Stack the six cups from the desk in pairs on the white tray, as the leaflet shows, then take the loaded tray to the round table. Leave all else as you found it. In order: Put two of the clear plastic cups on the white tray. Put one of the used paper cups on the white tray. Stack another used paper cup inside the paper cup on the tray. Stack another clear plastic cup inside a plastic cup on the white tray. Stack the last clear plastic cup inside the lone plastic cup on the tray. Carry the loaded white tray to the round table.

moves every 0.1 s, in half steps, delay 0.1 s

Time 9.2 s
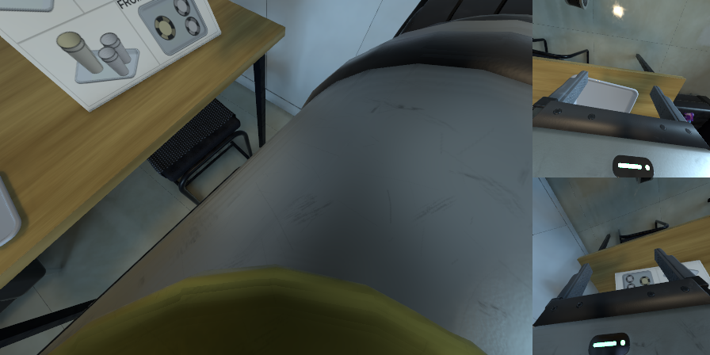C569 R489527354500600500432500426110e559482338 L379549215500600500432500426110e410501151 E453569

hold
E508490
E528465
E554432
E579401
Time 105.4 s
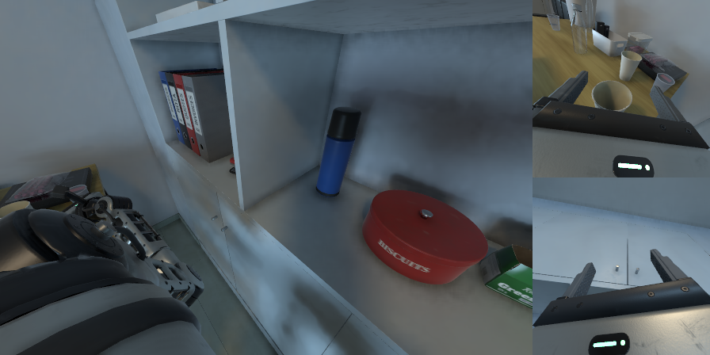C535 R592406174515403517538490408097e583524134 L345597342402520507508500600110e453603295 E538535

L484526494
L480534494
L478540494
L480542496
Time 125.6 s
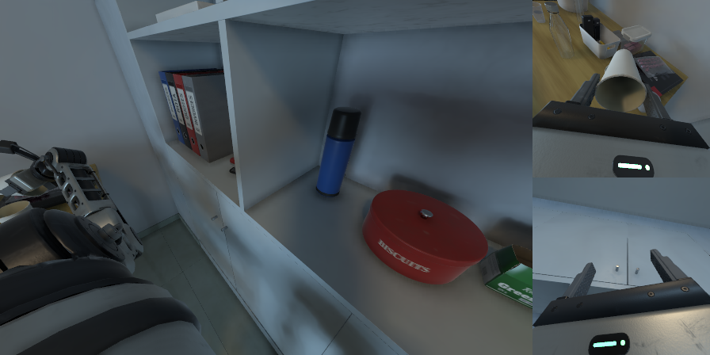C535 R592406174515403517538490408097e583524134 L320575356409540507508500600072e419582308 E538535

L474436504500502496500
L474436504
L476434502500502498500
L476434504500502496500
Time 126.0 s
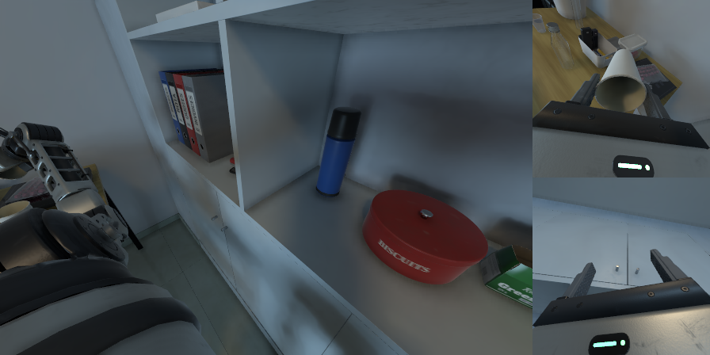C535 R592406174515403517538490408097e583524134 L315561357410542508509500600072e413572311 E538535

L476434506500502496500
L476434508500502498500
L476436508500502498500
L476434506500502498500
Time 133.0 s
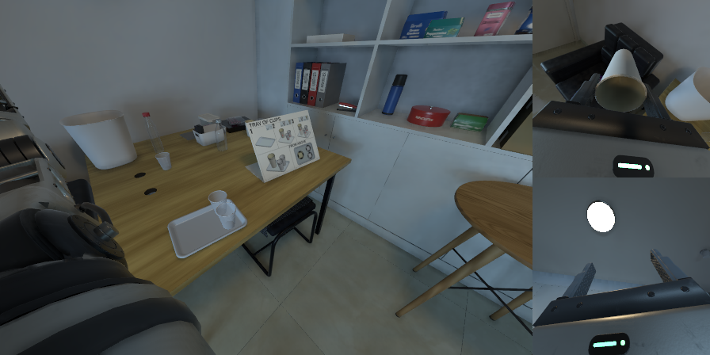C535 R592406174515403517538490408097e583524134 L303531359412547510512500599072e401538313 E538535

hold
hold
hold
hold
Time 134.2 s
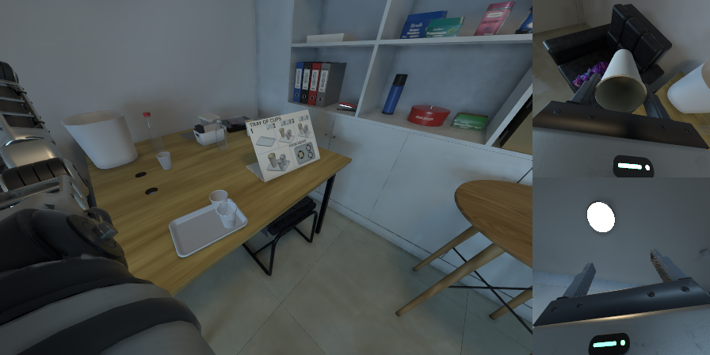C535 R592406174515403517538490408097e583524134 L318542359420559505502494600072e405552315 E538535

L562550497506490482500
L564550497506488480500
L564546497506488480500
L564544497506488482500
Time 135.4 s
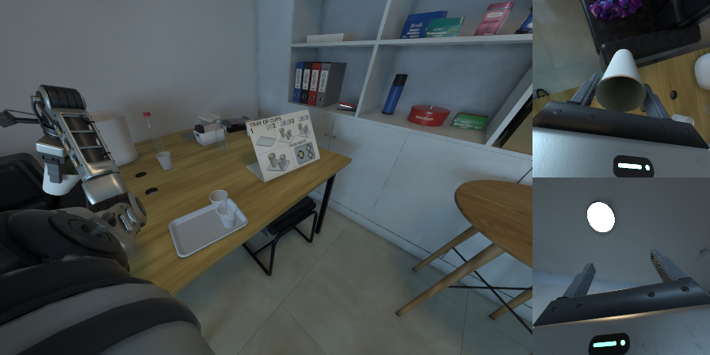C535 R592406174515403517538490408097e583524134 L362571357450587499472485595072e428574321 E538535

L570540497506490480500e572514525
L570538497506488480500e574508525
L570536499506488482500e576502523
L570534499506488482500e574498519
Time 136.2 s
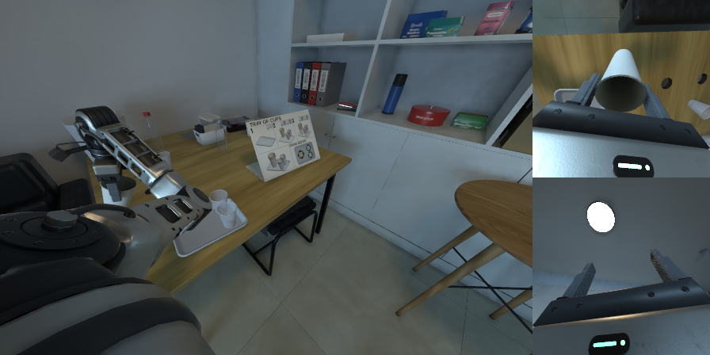C535 R592406174515403517538490408097e583524134 L393587356477597502452487587072e462574330 E538535

L574528497506488482500e582466509
L576526499506488480500e578458509
L576526499506488478500e574452507
L574524501506488478500e568446503
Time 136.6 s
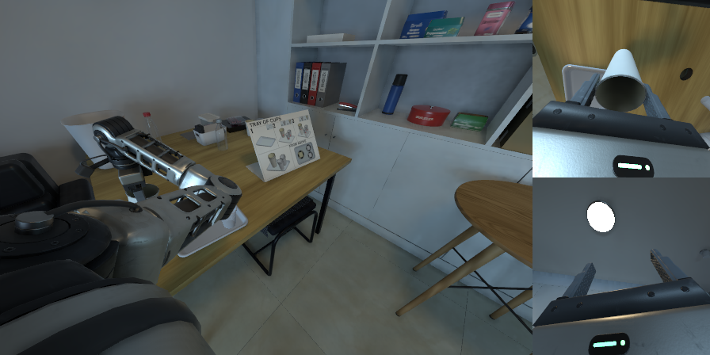C535 R592406174515403517538490408097e583524134 L410594356492599507443490582072e480565331 E538535

L576522501506486478500e564440499
L576522501506488480500e560440497
L566518501506490482500e548448495
L552512501504492486500
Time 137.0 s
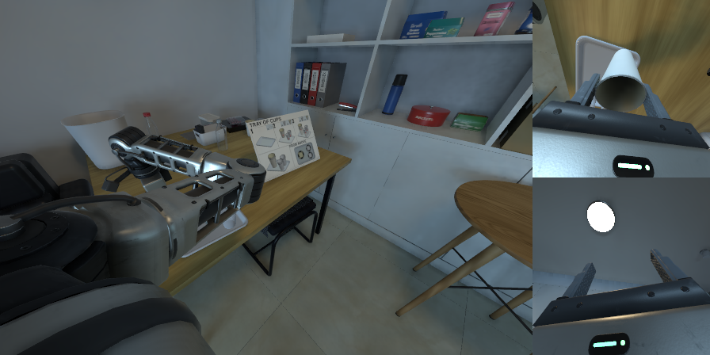C535 R592406174515403517538490408097e583524134 L426599356507599512435496576072e492552330 E538535

L538510501502492490500
L528508498502494492500
L516502500502498494500
L504500500
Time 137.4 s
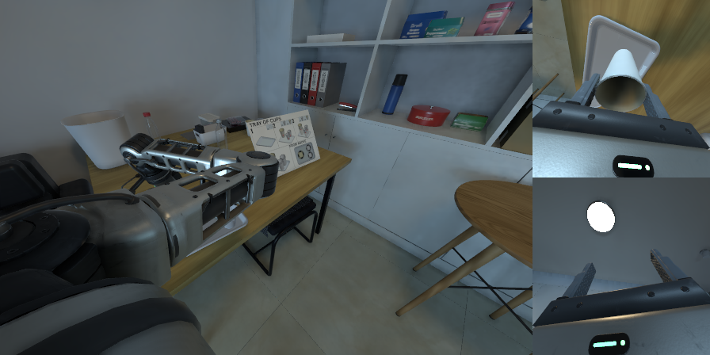C535 R592406174515403517538490408097e583525134 L434601355514598515431499572072e496551329 E538535

hold
hold
L500506500
L500512498
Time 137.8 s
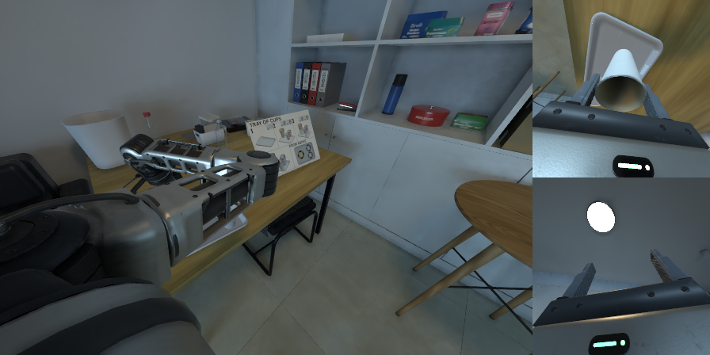C535 R592406174515403517538490408097e583525134 L434601355514598515431499572072e496552329 E538535

L500520498
L498526500
L500528500
L500528498
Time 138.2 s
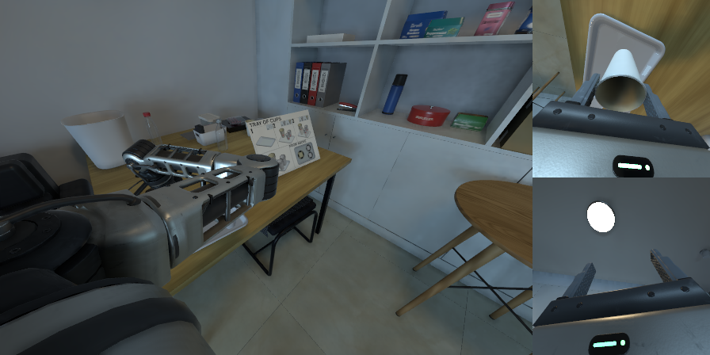C535 R592406174515403517538490408097e583525134 L434606355514598515431499572072e496554328 E538535

L502522500e502504498
L500516500
L500508500
L500502500500500502500
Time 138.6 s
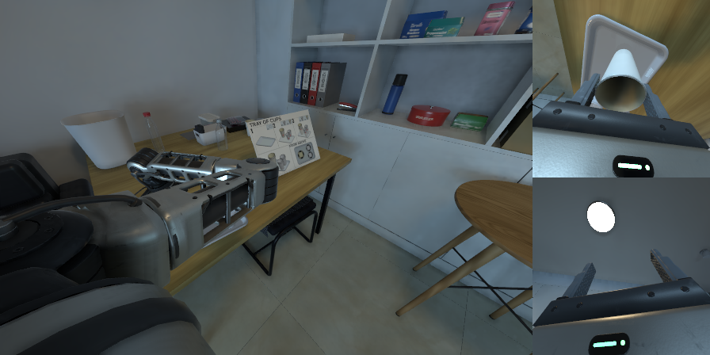C535 R592406174515403517538490408097e583524134 L434610355514598515431499572072e496555328 E538535

hold
L500500500
hold
L500504500
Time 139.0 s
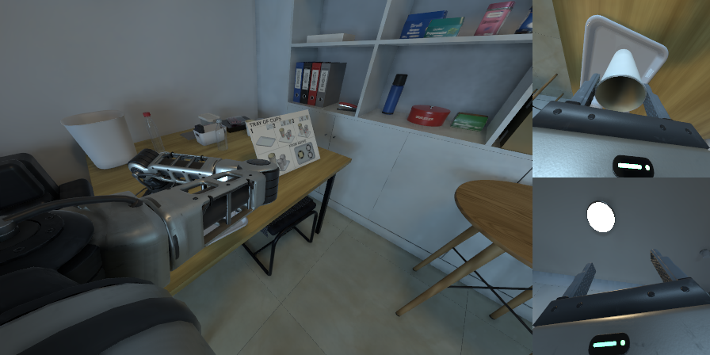C535 R592406174515403517538490408097e583524134 L434610355513598515431499572072e496555327 E538535

L500506500
L498508500
L498508500
L500508500
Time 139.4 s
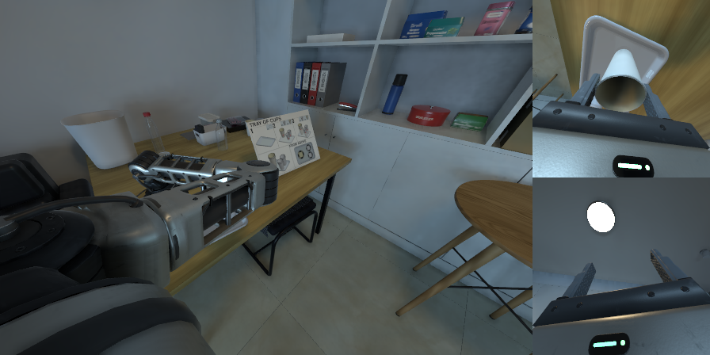C535 R592406174515403517538490408097e583524134 L434612355513598515431499572072e496556327 E538535

L500508500
L500508500
L500500500
hold
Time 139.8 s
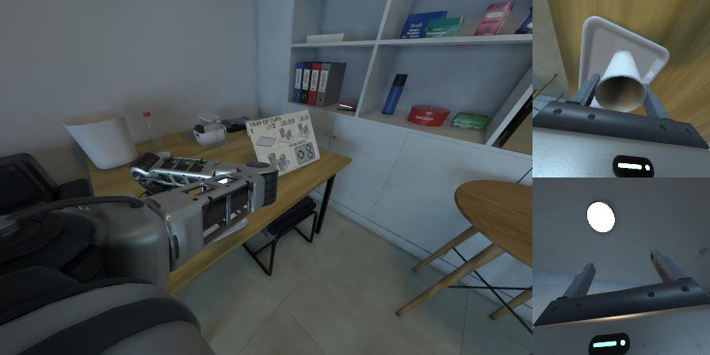C535 R592406174515403517538490408097e583524134 L434613355513598515431499572072e496557327 E538535

hold
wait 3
L500500500500500500538
hold
hold
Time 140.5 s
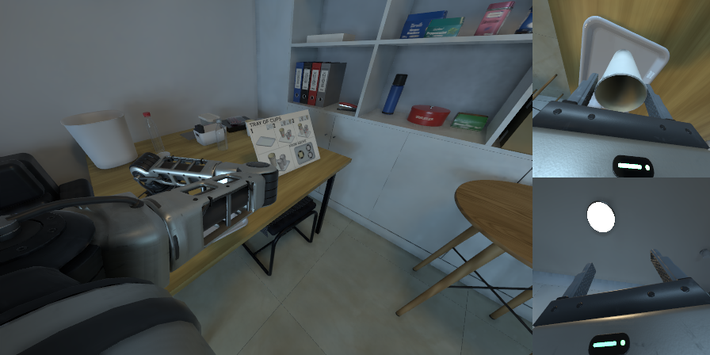C535 R592406174515403517538490408097e583524134 L434613355513598515431499572108e496557327 E538535

hold
hold
L500490500
L500476500
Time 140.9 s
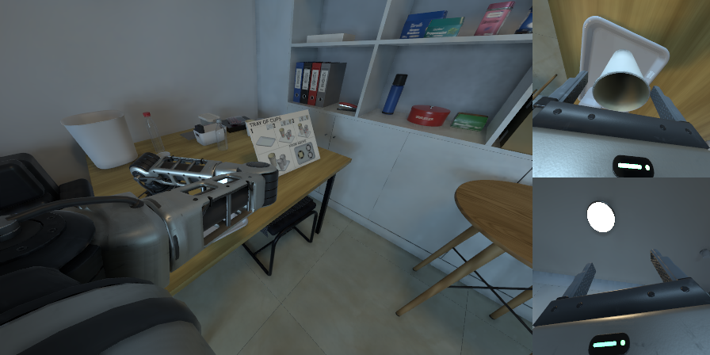C535 R592406174515403517538490408097e583524134 L434612355513598515431499572110e496556327 E538535

L500460500
L502444500
L502438500e504462508
L500444500498502504500e506448508
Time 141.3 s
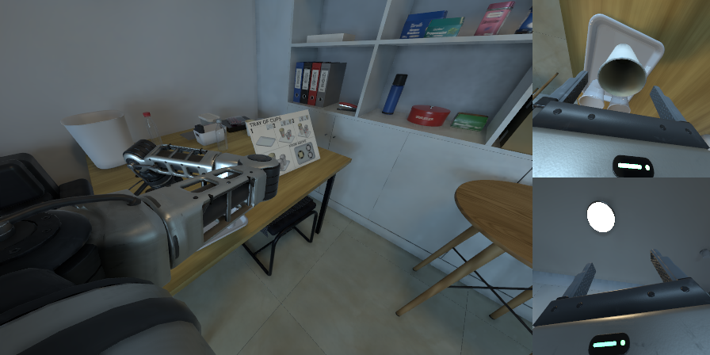C535 R592406174515403517538490408097e583525134 L434601355513598515431499572110e497551328 E538535

L482456500496506512500
L460470499494510520500
L434484501494510524500e474510514
L410490503494510526500
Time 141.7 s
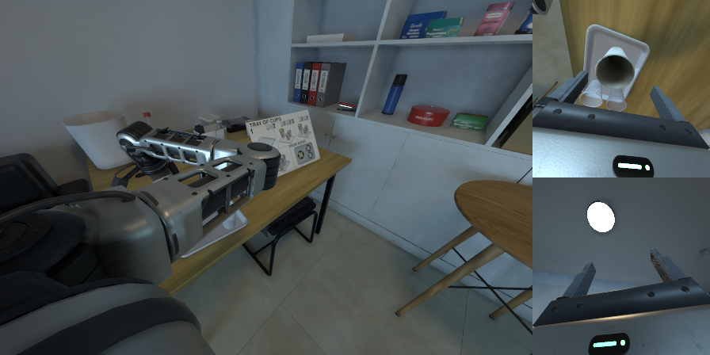C535 R592406174515403517538490408097e583524134 L426594355501599510436492576110e494547331 E538535

L396490503492512526500
L390486500492512526500
L394484501494510526500
L398482499494510526500
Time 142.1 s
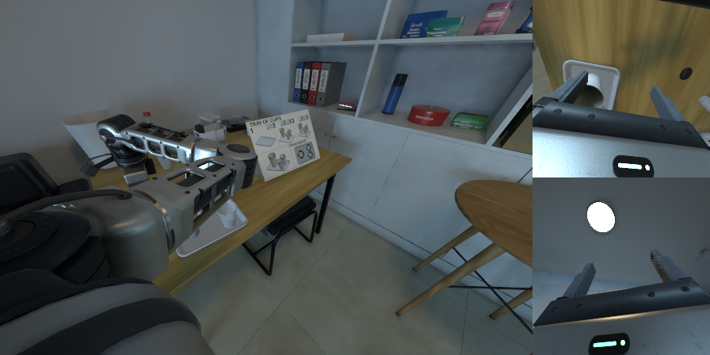C535 R592406174515403517538490408097e583524134 L402590356482598505445486582110e481552336 E538535

L406480501494512526500
L414478505494510526500e448524503
L416474505494510524500
L416472501494510524500
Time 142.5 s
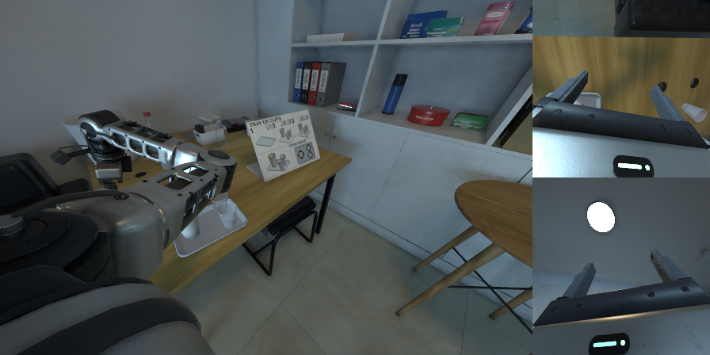C535 R592406174515403517538490408097e583524134 L382586356464593502455481587110e468556337 E538535

L416470501494510524500
L420468503494510524500
L420466503494510524500
L418464501494512526500
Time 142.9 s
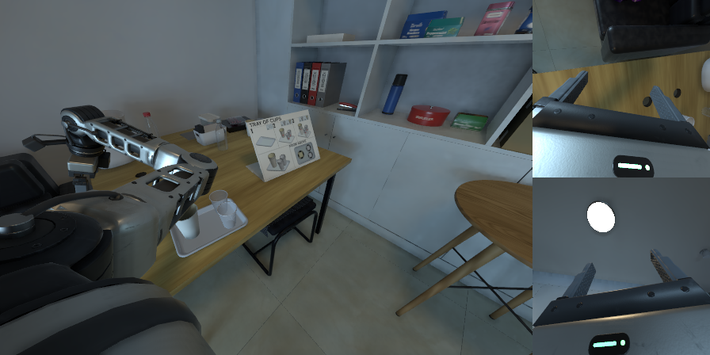C535 R592406174515403517538490408097e583524134 L364579357448586501466479592110e457558337 E538535

L418462501494512526500
L422460501494510524500
L422458501494510524500
L422456501496510524500
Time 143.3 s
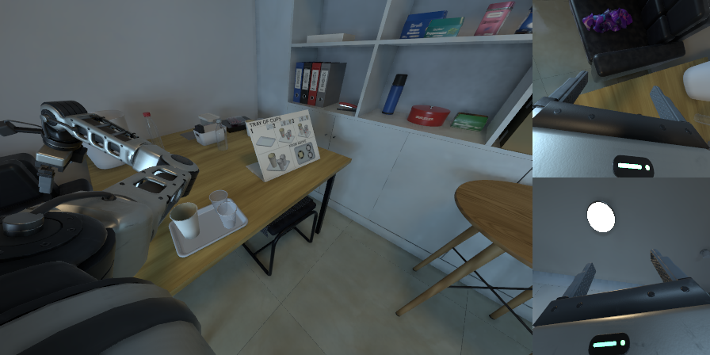C535 R592406174515403517538490408097e583524134 L346570357433574502478478595110e446558336 E538535

L424456501494510524500
L426454503494512526500
L428452503494512526500
L428452501494510524500
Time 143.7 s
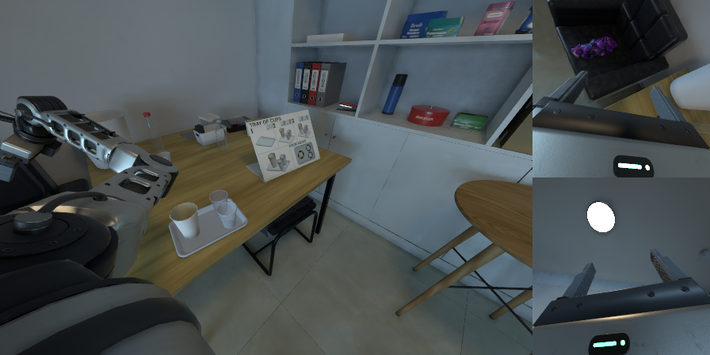C535 R592406174515403517538490408097e583524134 L329560358421561504490480597110e434556333 E538535

L428452499494510524500
L428450499494512526500
L430448501494512526500
L432444499494512526500
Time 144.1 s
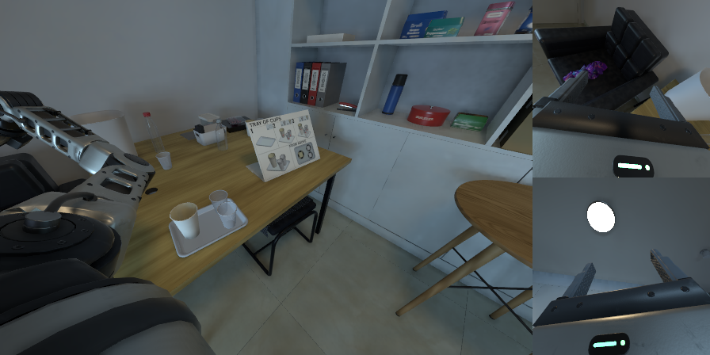C535 R592406174515403517538490408097e583524134 L313548358411545508501485599110e423553329 E538535

L434442499494512526500
L434440499494512528500
L436440499492512528500
L438440499492512528500
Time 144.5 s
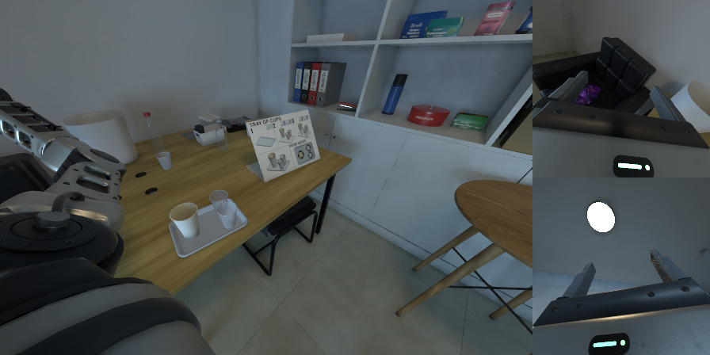C535 R592406174515403517538490408097e583524134 L299535358405527514513492599110e412547323 E538535

L444444501494512524500
L450450499496510520500
L460462497496506516500
L472472500498506512500
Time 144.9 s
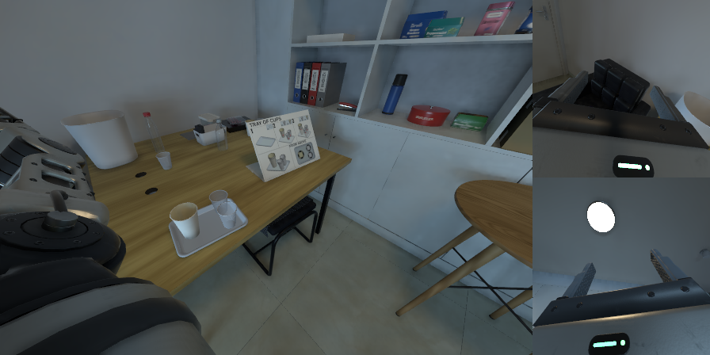C535 R592406174515403517538490408097e583524134 L287524358403512520520499598110e403538315 E538535

L484484502500504508500
hold
hold
hold
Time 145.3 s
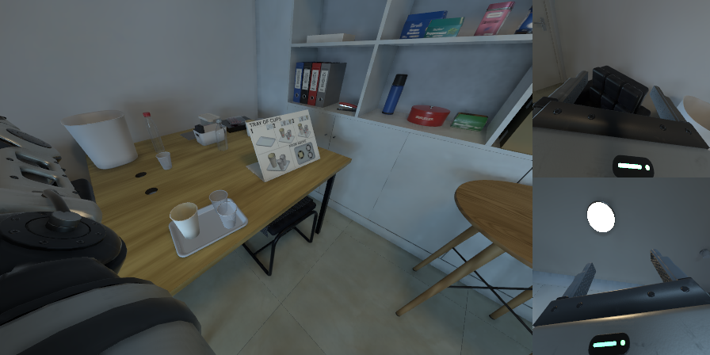C535 R592406174515403517538490408097e583524134 L285522358403509522522500598110e401535313 E538535

B503500500
B510500500
B520500500
L502500502 B530500499
B540500499
